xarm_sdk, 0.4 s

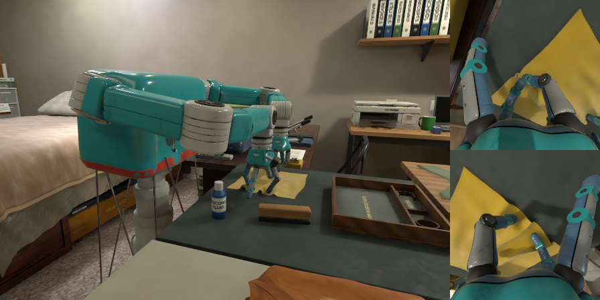R 409 -28 791, 1 0 -100, -99 10 -1, 34, tips 0 -25 122, 94 0 111, 0 22 122, -94 0 111. L 423 177 792, 0 0 -100, 100 -9 0, 0, tips 0 2 121, 76 0 122, 0 -7 120, -77 0 122. Base. Camera 589 -802 1095, -34 91 -23, 93 36 0
right.set_servo_cartesian([408.9, -27.6, 791.2, -179.6, -0.2, -95.8])
right.set_gripper_position(232)
right.move_thumb(0.0, -25.5, 121.9)
right.move_index(93.9, 0.0, 110.7)
right.move_middle(0.0, 22.4, 121.5)
right.move_ring(-93.9, 0.0, 110.5)
left.set_servo_cartesian([423.3, 177.1, 792.4, 179.9, 0.0, 84.7])
left.set_gripper_position(0)
left.move_thumb(0.0, 1.9, 120.7)
left.move_index(75.7, 0.0, 121.9)
left.move_middle(0.0, -6.5, 119.6)
left.move_ring(-76.9, 0.0, 121.6)
base.move(0.0, 0.0, 0.0)

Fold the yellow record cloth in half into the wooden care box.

right.set_servo_cartesian([408.9, -28.0, 789.7, -179.8, -0.3, -95.8])
right.set_gripper_position(153)
right.move_thumb(0.0, -18.1, 122.6)
right.move_index(95.7, 0.0, 109.1)
right.move_middle(0.0, 17.1, 123.0)
right.move_ring(-96.7, 0.0, 108.3)
left.set_servo_cartesian([423.5, 177.1, 791.8, 180.0, 0.0, 84.7])
left.set_gripper_position(1)
left.move_thumb(0.0, -1.7, 118.6)
left.move_index(75.6, 0.0, 121.9)
left.move_middle(0.0, -2.0, 117.5)
left.move_ring(-76.5, 0.0, 121.8)
